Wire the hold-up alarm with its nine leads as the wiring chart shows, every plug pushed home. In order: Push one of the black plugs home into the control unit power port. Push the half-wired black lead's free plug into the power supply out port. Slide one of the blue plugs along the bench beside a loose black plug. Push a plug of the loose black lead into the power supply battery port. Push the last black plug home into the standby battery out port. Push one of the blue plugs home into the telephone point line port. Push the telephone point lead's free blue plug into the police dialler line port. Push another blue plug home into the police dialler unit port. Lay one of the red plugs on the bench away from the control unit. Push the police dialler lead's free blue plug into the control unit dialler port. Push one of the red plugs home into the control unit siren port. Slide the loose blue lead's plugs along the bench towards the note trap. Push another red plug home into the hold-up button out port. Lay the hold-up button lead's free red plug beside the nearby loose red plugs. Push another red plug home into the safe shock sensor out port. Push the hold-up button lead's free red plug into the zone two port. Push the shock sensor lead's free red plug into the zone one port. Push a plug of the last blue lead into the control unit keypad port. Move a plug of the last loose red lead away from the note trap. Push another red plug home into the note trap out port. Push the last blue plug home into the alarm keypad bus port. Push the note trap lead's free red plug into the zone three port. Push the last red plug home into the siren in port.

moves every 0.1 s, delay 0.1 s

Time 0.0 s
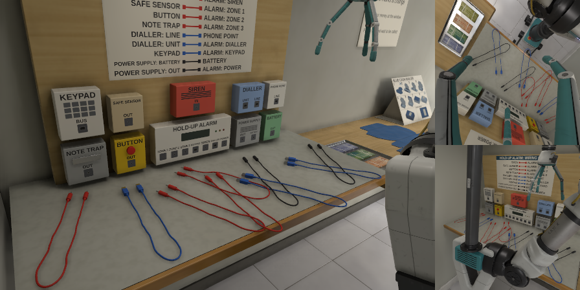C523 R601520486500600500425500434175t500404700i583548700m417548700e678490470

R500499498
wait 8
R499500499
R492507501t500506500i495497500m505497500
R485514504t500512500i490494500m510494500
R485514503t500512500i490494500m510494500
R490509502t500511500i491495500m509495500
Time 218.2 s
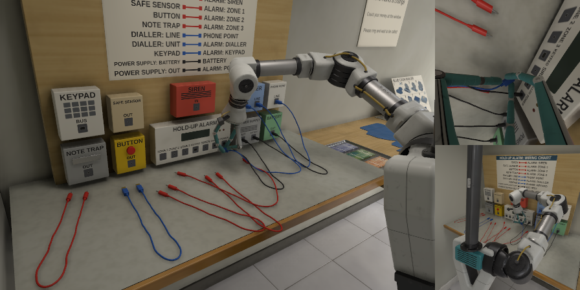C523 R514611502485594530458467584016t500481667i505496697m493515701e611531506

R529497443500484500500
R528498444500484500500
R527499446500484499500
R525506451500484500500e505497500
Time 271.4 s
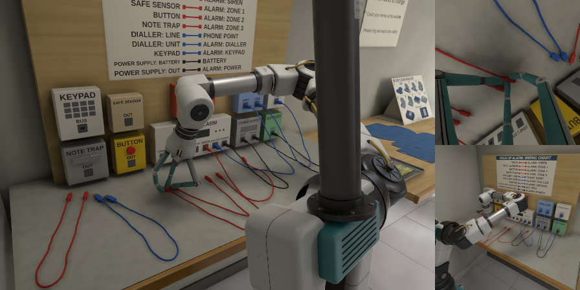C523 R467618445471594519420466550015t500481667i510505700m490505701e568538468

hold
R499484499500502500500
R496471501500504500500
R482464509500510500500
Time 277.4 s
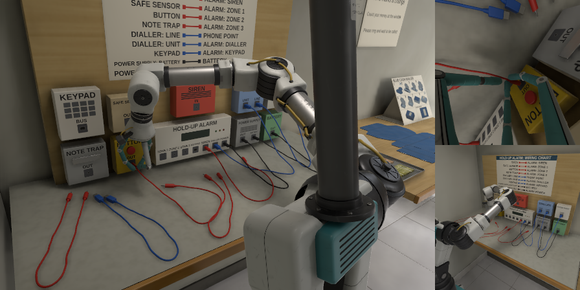C523 R440614467481594529448466578011t500481667i507503698m492503698e541536461

Ri486496495m513495495
Rm514496495
Ri485497495m514497495
Ri485498495m515498495
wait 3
R498498500
R496497502
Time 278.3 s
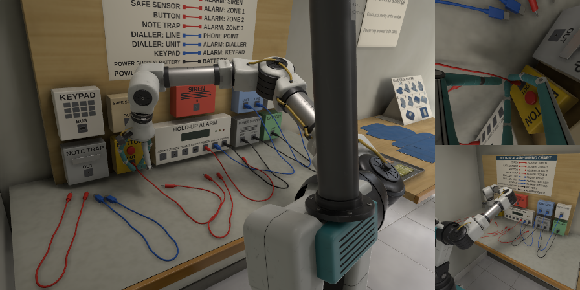C523 R440614467481594529448466578011t500481667i507504698m492504699e541536461

R494496505
R493496508
R492496511
R491496513
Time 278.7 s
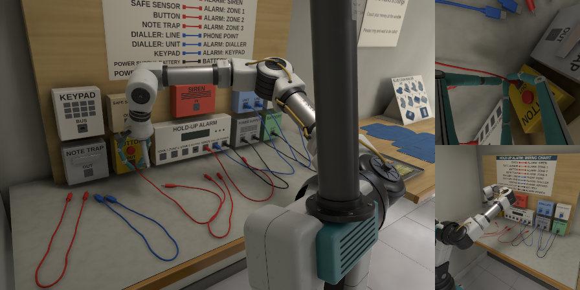C523 R438613469482594528448466578010t500481667i507498697m492498698e540537461

R490496513i486504496m515505496
R490497513i490507498m511508498
R491498513i491511500m510512500
R493499512i489509498m513509498
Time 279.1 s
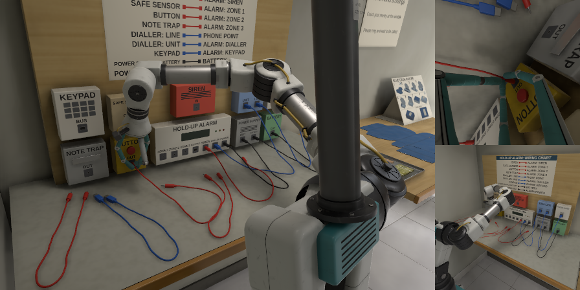C523 R437612471482594528447467578017t500481667i506490695m491489695e538538460

R495500511i489510499m513511499
R497499510
R497497508
R497496507
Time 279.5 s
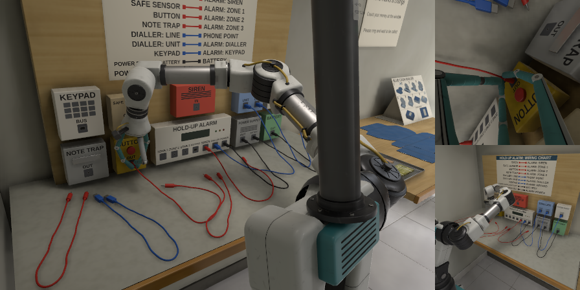C523 R436612472482594528447467578019t500481667i507488695m492488695e538538461

R496497506
R496498504
R501499498
R506500491
R510501486
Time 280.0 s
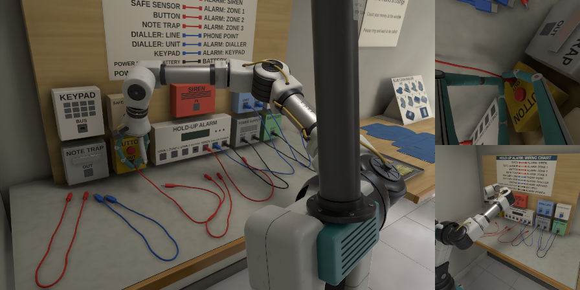C523 R436612472482594528448467578017t500481667i506489695m492489696e539538461

R511501485
R509501488
R506500491i487498495m513499495
R504499493m512496495
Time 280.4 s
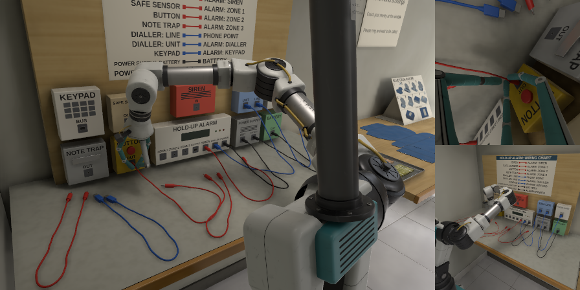C523 R439613468481594529448465578011t500481667i507504699m492503699e541537461

Ri488495495m511496496
Ri489497496m511497496
Ri490499497m510498497
Ri490500497m510499497
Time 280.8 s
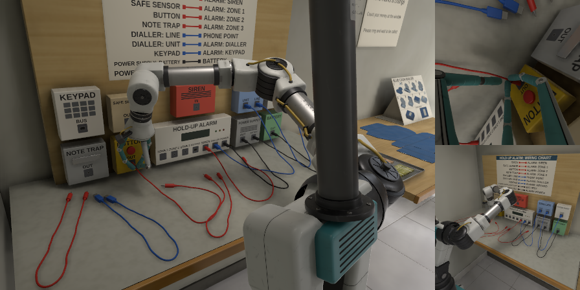C523 R440613467481594529448465578011t500481667i506505698m492505699e541537461

hold
Ri506502499m494503499
Rm494501499
Ri507500498m494501498
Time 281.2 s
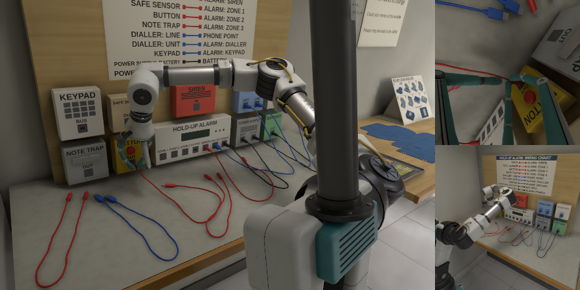C523 R440613467481594529448466578017t500481667i510507698m489508699e541537461

Ri507503500m495501500
Ri504502502m498501501
hold
hold
hold
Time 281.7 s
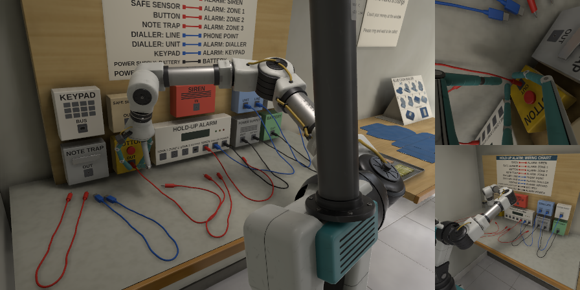C523 R440613467481594529448466578024t500481667i516509699m485509699e541537461

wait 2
R501492497500499500500
R503486496500496500500
R510480494500490500500
R518479493500484500500e526495509
R529483492500480500500e539497513
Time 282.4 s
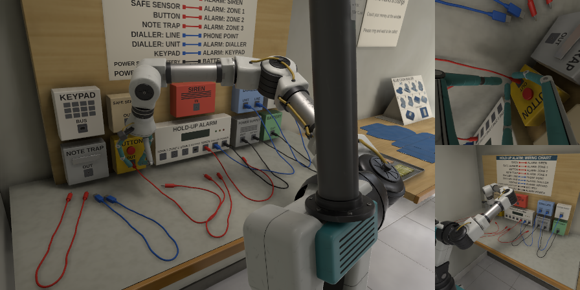C523 R442609466479594527441466573024t500481667i516509699m485509699e545535462

R537488492500478500500
R541494492500477500500
R541498493500477500500
R539499494500477500500
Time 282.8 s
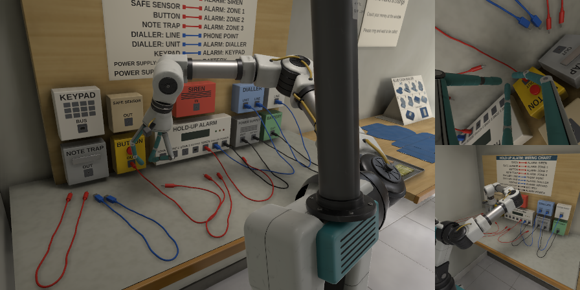C523 R453606463472594521425465557024t500481667i516509699m485509699e561536467

R536500495500477499500
R532500496500477499500
R528500497500477499500
R524500497500477499500
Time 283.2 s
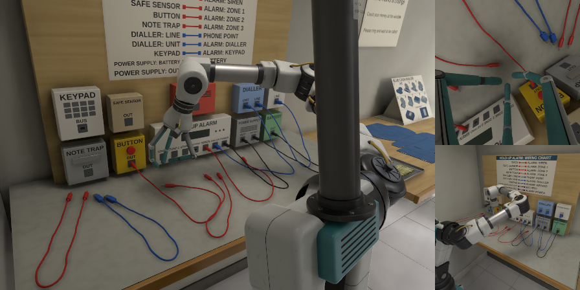C523 R464606461468594514413465535024t500481667i516509699m485509699e575540470

R521499498500478500500e527513505
R517499498500483500500
R513499498499488500500
R508498498
